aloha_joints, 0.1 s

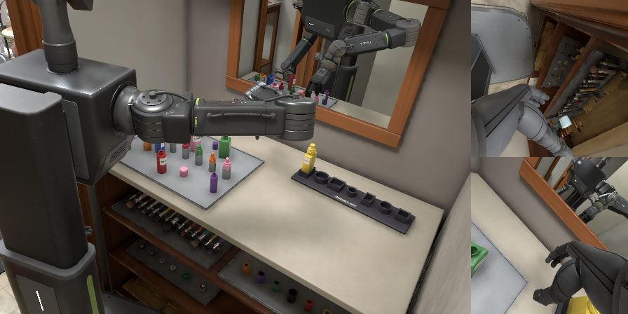R joints 101 72 -116 110 55 -52 61, 527 -354 957, 0 0 -100, 99 -15 0, 50, tips 12 8 105, 20 70 106, 5 70 105, -8 34 55, -18 33 50. L joints -54 7 2 97 106 -50 56, 146 114 714, 64 -73 22, -5 25 97, 81, tips 13 10 103, 18 -89 104, 3 -90 105, -11 -90 102, -24 -88 86. Torso joints 744. Base. Camera -605 -594 1621, 80 23 -56, 32 -94 8
[-0.947, 0.121, 0.041, 1.697, 1.856, -0.865, 0.970, 1.00, 0.013, 0.010, 0.103, 0.018, -0.089, 0.104, 0.003, -0.090, 0.105, -0.011, -0.090, 0.102, -0.024, -0.088, 0.086, 1.762, 1.265, -2.022, 1.917, 0.953, -0.904, 1.069, 0.61, 0.012, 0.008, 0.105, 0.020, 0.070, 0.106, 0.005, 0.070, 0.105, -0.008, 0.034, 0.055, -0.018, 0.033, 0.050, 0.744, 0.000, 0.000, 0.000]

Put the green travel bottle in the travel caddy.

[-0.939, 0.119, 0.042, 1.683, 1.859, -0.868, 0.962, 1.00, 0.013, 0.010, 0.103, 0.018, -0.089, 0.104, 0.003, -0.090, 0.105, -0.011, -0.090, 0.102, -0.024, -0.088, 0.086, 1.721, 1.162, -2.012, 2.001, 0.891, -0.894, 1.124, 0.62, 0.013, 0.008, 0.105, 0.020, 0.070, 0.106, 0.005, 0.071, 0.105, -0.008, 0.034, 0.056, -0.018, 0.033, 0.049, 0.747, 0.000, 0.000, 0.000]
